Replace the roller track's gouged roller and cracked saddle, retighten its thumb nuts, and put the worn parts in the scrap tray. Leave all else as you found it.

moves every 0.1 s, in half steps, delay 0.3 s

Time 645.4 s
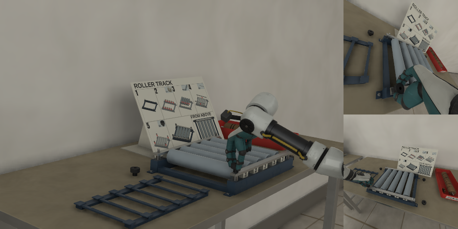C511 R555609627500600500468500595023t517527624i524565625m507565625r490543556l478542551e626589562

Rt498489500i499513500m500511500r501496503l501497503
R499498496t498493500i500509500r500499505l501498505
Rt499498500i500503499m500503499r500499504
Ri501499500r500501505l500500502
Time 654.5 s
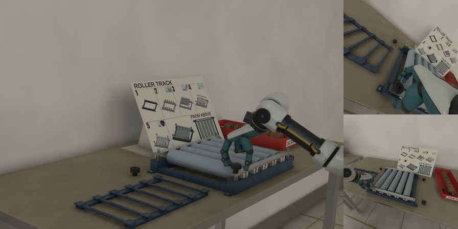C511 R556609627500600500422500562049t515514624i524580625m506578625r490541560l479539555e635592572

R501496498498418501500l500500502
R501496498498418501500
R499496498498420501500l500500502
R499496498498420501500
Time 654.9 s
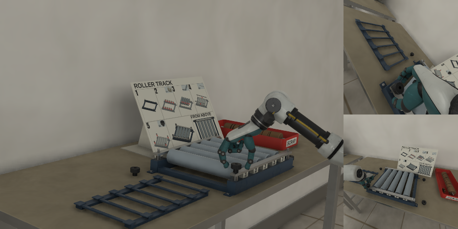C511 R555609627500600501401500515047t515515624i524578625m506578625r490540565l479539557e641591586

R499496498498418501500
R499496498500418500500
R501496498500420500500
R501494498498422501500
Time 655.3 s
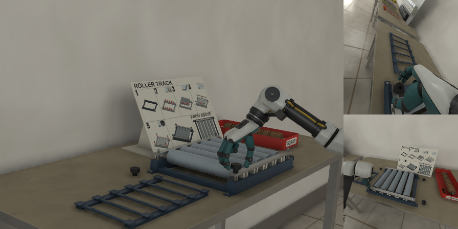C511 R556609627500600500407500463047t515515624i524578625m506578625r490540566l478539560e640585599

R501494498498434501500
R501496498500452500500
R501496496500472500500
R501496496
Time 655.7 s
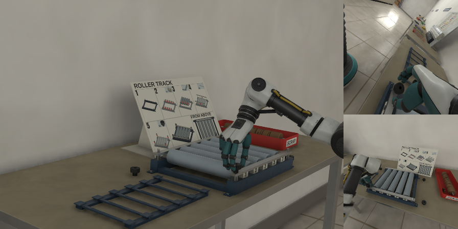C511 R556609627500600500439500420047t515515624i524578625m506578625r490540566l478539560e630578604

hold
hold
Rt500505500i500496500m500495500
hold
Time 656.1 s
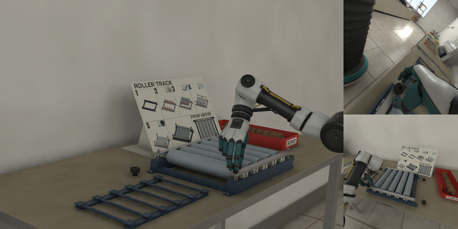C511 R555609627500600500459500409047t515515624i524578625m506578625r490540566l478539560e624575605

Ri500496500m500495500
Rt500504500i500496500m500495500
Ri500496500m500495500
Rt500503500i500496500m500495500
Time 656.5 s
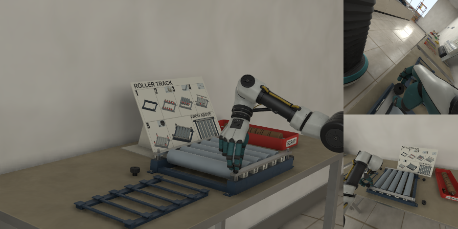C511 R555609627500600500459500409039t515519624i524574625m506573625r490540566l478539560e624575605

Rt500503500i500496500m500495500
Rt500503500i500496500m500495500
Rt500504500i500496500m500501500
Rt500499500i500496500
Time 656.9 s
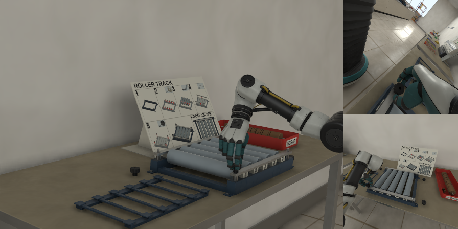C511 R555609627500600500459500409031t515523624i524569625m506568625r490540566l478539560e624575605

Rt499500500i499501500m500498499
Rt501519495i498492498m500489496r500500499l501500498
Rt503533489i497485495m499482493r500500497
Rt503528491i498486496m499485494l501500497
Rt503532488i498484495m499483493r500500497l501500497
R499496498500502500500t504536484i498482493m500480491r500500497
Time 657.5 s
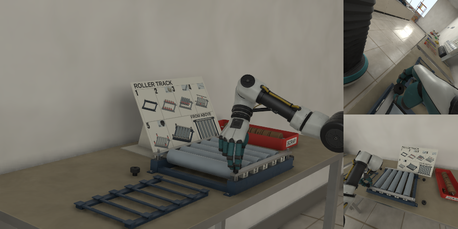C511 R555609627500600500459500409026t515525624i524566625m506567625r490540566l479539560e624575605

R499496498500510500500r500500497l500500498
R499496498500520500500t504537483i497481493m500478490r500500497l500500498
R499496498502532499500l500500498
R499496498502542499500r500501497l500501498
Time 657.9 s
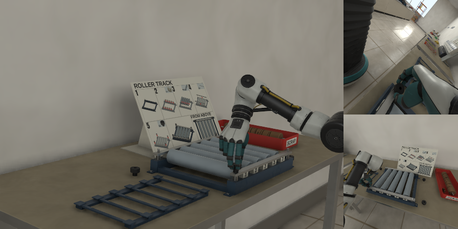C511 R556609627500600500459500409023t516527624i524565625m506566625r490540562l480539556e624575605

R501498498501548502500t504540481i497480492m496476489l500501498
R502496499501550502500i497480493
R502496499500550500500r500501499l500501499
R500496500500548500500t506544477i495479491m498474487l500501499
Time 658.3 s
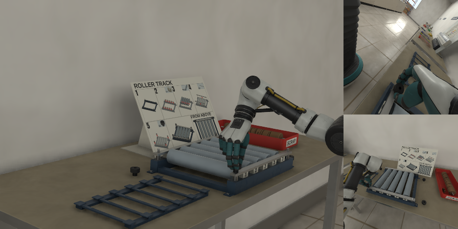C511 R555609627501600500443500418023t515527624i524565625m510566625r490540559l479539553e629578604

R500498500500540500500t507548473i495476490m498471485r499501499
R500496500502530499500t508549471i495475489m499470484r499501499l500501499
R500496500502518499500
Rr500501499
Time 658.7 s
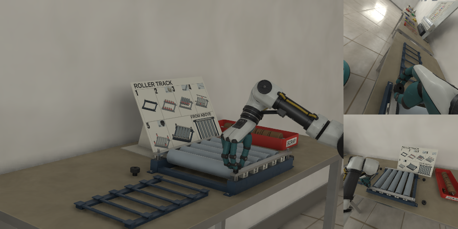C511 R556609627500600499419500441022t515528624i525564625m506566625r490541557l479541552e637582603

hold
hold
R500498500502512499500
R500498500502526499500
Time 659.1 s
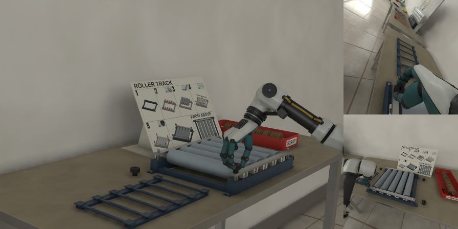C511 R555609627500600500412500453021t517528624i523564625m505565625r490542556l478542551e639584601

R502498499500542500500t502549471i497474488m500472485
R502498499500556500500
R502498499500564500500
R502498499501566498500
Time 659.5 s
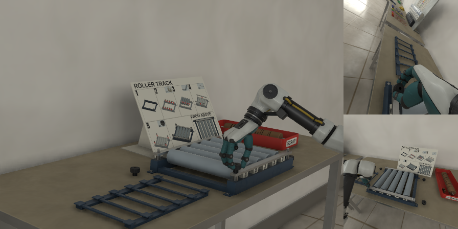C511 R555609627500600500408500460021t519528624i523564625m505565625r490543556l478542551e640585599

R500498500501564498500
R500498500501566498500t501545476i495478491m499473486
R502498499502566499500t503549471i495475489m499471484
R502498501502566499500
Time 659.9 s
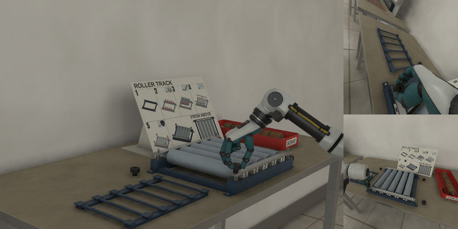C511 R555609627499600499400499497021t517528624i525564625m506565626r490543556l478542551e643589591

R502498501501566498500t502549471
R503498503501566498500
R505498503501566498500
R504498501501566498500
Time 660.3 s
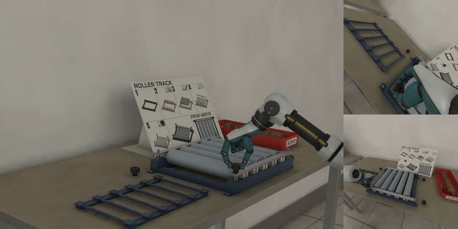C511 R555609627499600500408499540021t517528624i522564625m505565626r490543556l478542551e639592579

R506498500501566498500
R506498500501564498500
R506498500499554498500
R506498500499540498500t501549472
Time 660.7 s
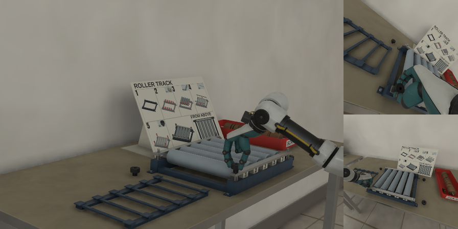C511 R555609627499600500433500574021t517528624i522564625m505565626r490543556l478542551e632592568

R506498500499522498500
hold
R508498500
Rt500549472
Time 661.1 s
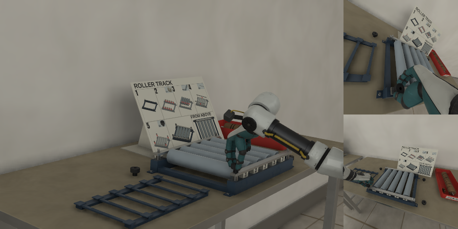C511 R555609627499600500464500593021t517528624i522564625m505565626r490543556l478542551e627590563

hold
Rt498528490i499486496m501484494
Rt501500500i500499500m500499500
Rt500498500i500502500m500502500
Rt500497500i499504500m499504500
Rt498491499i499510499m500510499r500499502l500499501
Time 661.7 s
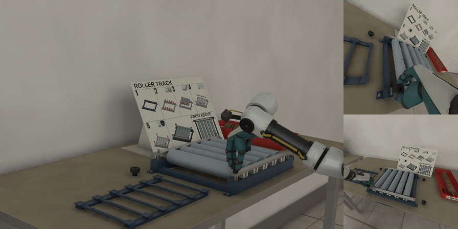C511 R555609627499600500468499595022t517527624i523564625m505565626r490543556l478542551e626589562

R501498498499500498500t497487499i500515499m501511499r500498506l501497503
R499498496t497491500i501511500r500498506l500499504
Rt498497500i501503500m501503500r500498504l500499503
Rr500500504l500501504
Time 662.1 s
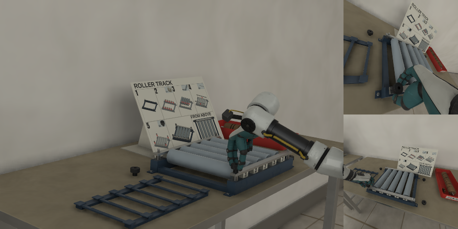C511 R556609627500600500468500595037t517520624i522572625m505573625r490542557l478541551e626589563

Rt500502500i501497500l501499504
R501498498500492500500r500501503l501499504
R501498498500478500500r500500502
R501498498500458500500
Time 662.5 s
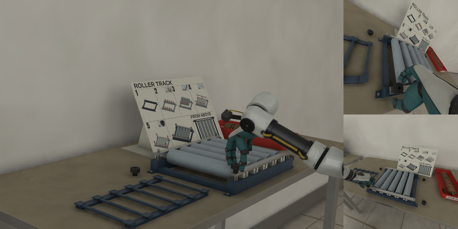C511 R556609627500600500468500595049t515514624i523579625m506578625r490540563l478540556e626589563

R501496498500438500500
R501496498500424500500
R501496498500420500500
R499496498501418502500
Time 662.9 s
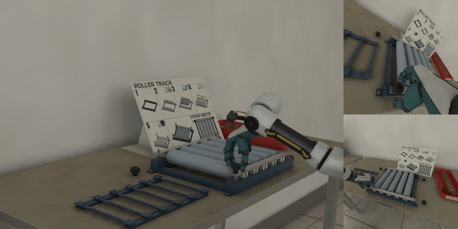C511 R555609627500600500452501587047t515515624i524577625m506578625r490540566l479539559e628590564

R499496498501420502500
R499496498499420502500
R499496498498420501500
R499496498498420501500
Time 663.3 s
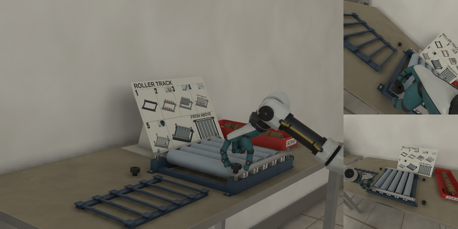C511 R556609627500600500414500551047t515515624i524577625m506578625r490540566l479539559e636592573

R501496498500420500500
R501496498498420501500
R501496498498420501500
R499496498498420501500
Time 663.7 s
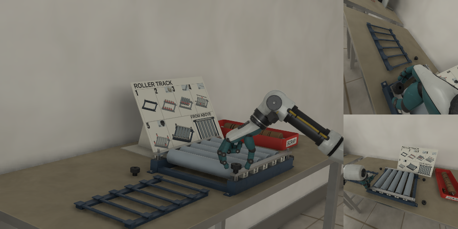C511 R555609627500600500400500501047t515515624i524577625m506578625r490540566l479539559e641590588

R499496498500420500500
R499496498500420500500
R499496498500420500500
R499496498498428501500
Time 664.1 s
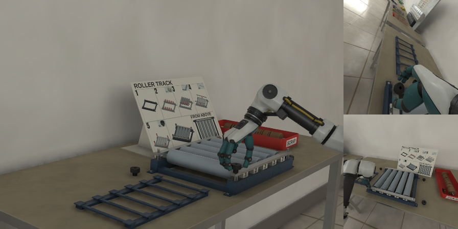C511 R555609627500600500413500450047t515515624i524577625m506578625r490540566l479539559e640585600

R501496498498442501500
R501496498500462500500
R501496496500480500500
hold
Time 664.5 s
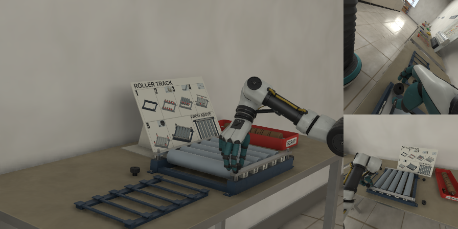C511 R555609627500600500448500415047t515515624i524577625m506578625r490540566l479539559e629578604

R501496498
hold
Rt500505500i500496500m501495500
hold
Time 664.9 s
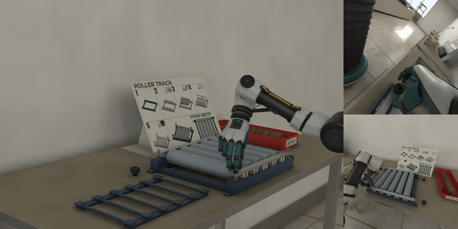C511 R555609627500600500459499409047t515515624i524577625m506578625r490540566l479539559e624575605

Ri500496500m500495500
Rt500503500i500496500m500495500
Rt500503500i500496500m500495500
Rt500503500i500496500m500495500
Rt500503500i500496500m500495500
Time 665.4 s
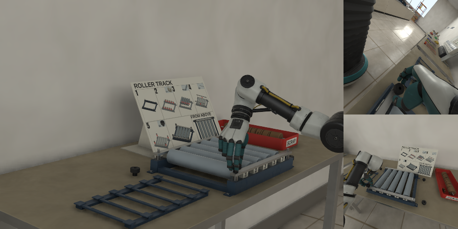C511 R555609627500600500459499409038t515520624i524573625m507573625r490540566l479539559e624575605

Rt500503500i500496500m500495500
Rt500503501i500496501m500500499
Rt500504500i500496500m500501499
Rt500499500i500495500
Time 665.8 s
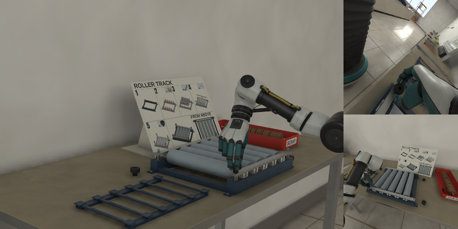C511 R555609627500600500459499409030t515523624i524569625m506567625r490540566l479539559e624575605

Rt500511497i499495498m500493498
Rt503532488i497484494m499483494r500500498l500501498
Rt506548475i496475489m498476489r500500497l501500497
Rt507551471i496473488m498475487l501500497
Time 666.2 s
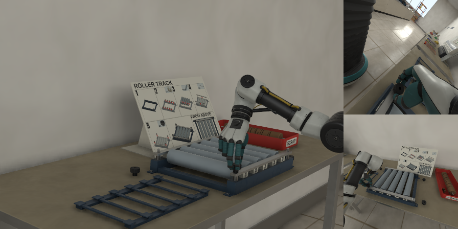C511 R555609627500600500459499409027t515524624i524565626m507568625r490540566l479539559e624575605

R501496498m501475488r500500497l501500498
R501496498502504499500t506547474m502478489r500500497l500500498
R503496497502514499500l500500498
R501496498500526500500t505542479i496476491m500479490r500500497l500500498
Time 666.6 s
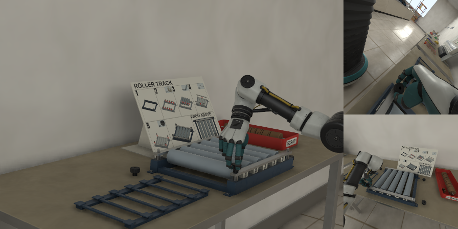C511 R555609627500600500459499409021t516528624i524564625m505564624r490540563l479539556e624575605

R503496497500538500500i496477491m497479490l500501498
R503496497500546500500t508546475i495475489m496477488r500501497l500501498
R501498498500550500500t509542479i495478491m497478489l500501498
R499496498500550500500t508537483i498480492m500481491r500501498
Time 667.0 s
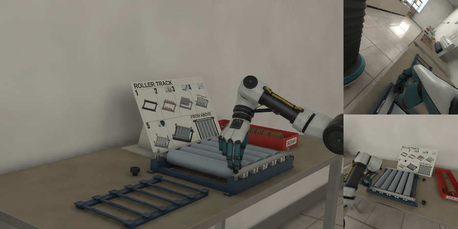C511 R555609627500600500449500414022t513527624i525564625m509565625r490540560l479539554e626576605

R500496500502550499500m503483492l500501499
R501496498500544500500t505542479i497476490m501480490r499501499
R503496497500536500500t506546475i495474489m500477488l500501499
R503496497500524500500t506540481i496478491m500480490r500501499
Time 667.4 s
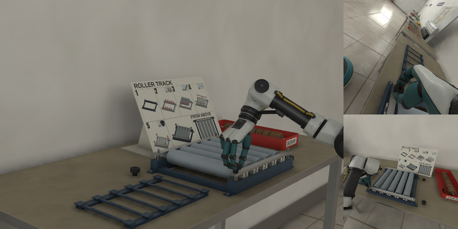C511 R555609627500600500424500435022t515527624i524564625m505564625r490541557l479541552e634581603

Rt506536484i495479492m502482492r500501499
Rt508540480i491477490m504482491
Rt509544476i492473488m501478489
Rt509548472i494469486m502476487r500501500
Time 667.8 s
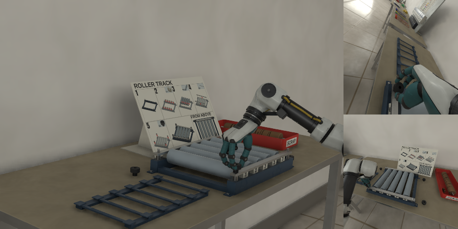C511 R555609628500600500412500453019t513529623i529564625m503563624r490542556l478542551e639584601

R501496496502502499500t507547474i498469487m501477488
R501496498500512500500t507549471i499469485m500475486
R501496496500524500500
R501498498500542500500t505543477i497472488m503479489r500500499
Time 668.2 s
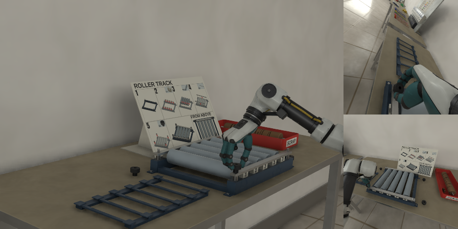C511 R555609627500600500412500453021t516528624i522566626m504564625r490543556l478542551e639584601

R503496495502556499500t505541480i496474489m502481490
R503496495502564499500t506545476i497472488m500479489
R503498495500566500500t507549472i499468486m498476487
R503498495500566500500
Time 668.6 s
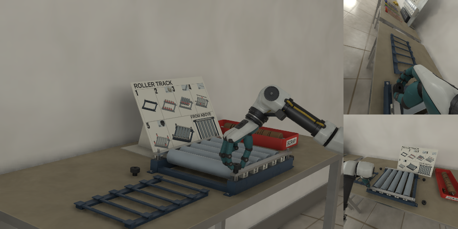C511 R555609627500600500404500471022t515528624i521566625m506564625r490543556l478542551e641586599

R503496495499566498500t507549472m500476487
R502496493499566498500
R502496493501566498500
R501496496502566499500t514547472m501476486
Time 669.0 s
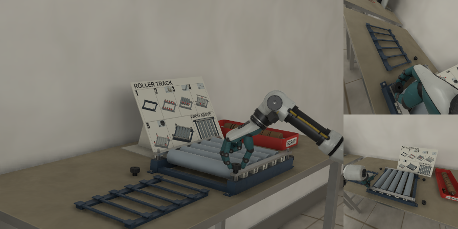C511 R555609628499600500401499513021t512528624i525565626m509565625r490543555l478542550e642590589

R501496496502566499500
R501496498500566500500
R501496496499566498500t517547472i493469485
R501496496501566498500
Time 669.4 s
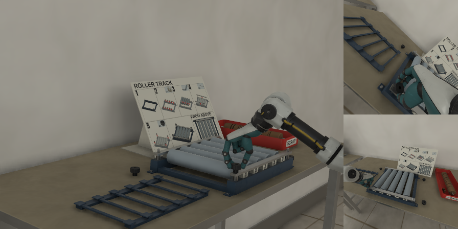C511 R555609627499600500416500554018t507530623i526564625m503563624r490543555l478542550e637592576

R499496496501564498500
R499496496501554498500
R499496496499540498500
R499496496499524498500
